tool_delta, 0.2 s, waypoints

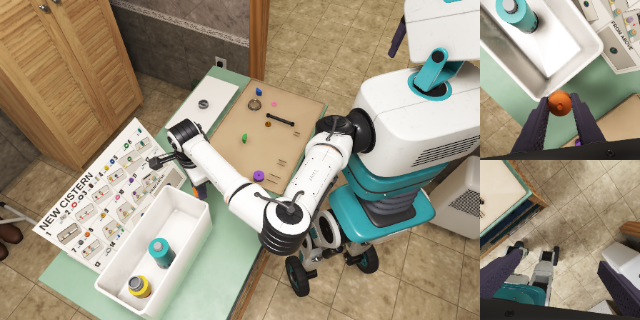R 557 670 884, 0 100 0, 96 0 30, 128. L -123 824 446, 1 100 1, -52 0 86, 36. Base. Camera 1849, 0 83 55, 100 0 0

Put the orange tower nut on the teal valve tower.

R500500500 L546481499500501463464 B500500500
